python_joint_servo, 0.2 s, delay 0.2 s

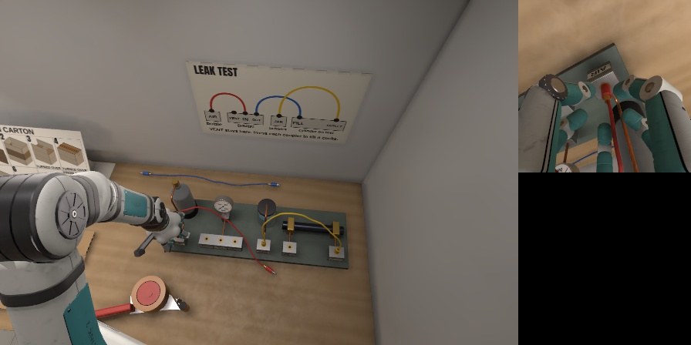R joints -26 33 126 0 12 2, 456 194 132, 13 6 -99, 91 40 14, 43, tips 0 -29 147, 28 -9 147, 17 24 146, -17 24 147, -28 -9 146. Torso joints 788. Base. Camera 235 -199 1069, 49 19 -85, 37 -93 0
arm.servo_j([-0.454, 0.584, 2.206, -0.003, 0.206, 0.041])
arm.gripper.move(0.043)
arm.move_thumb(0.000, -0.029, 0.147)
arm.move_index(0.028, -0.009, 0.147)
arm.move_middle(0.017, 0.024, 0.146)
arm.move_ring(-0.017, 0.024, 0.147)
arm.move_little(-0.028, -0.009, 0.146)
torso.move(0.788)
base.move(0.000, 0.000, 0.000)

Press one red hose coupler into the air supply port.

arm.servo_j([-0.461, 0.448, 2.338, -0.003, 0.217, 0.031])
arm.gripper.move(0.042)
arm.move_index(0.028, -0.009, 0.146)
arm.move_middle(0.017, 0.023, 0.146)
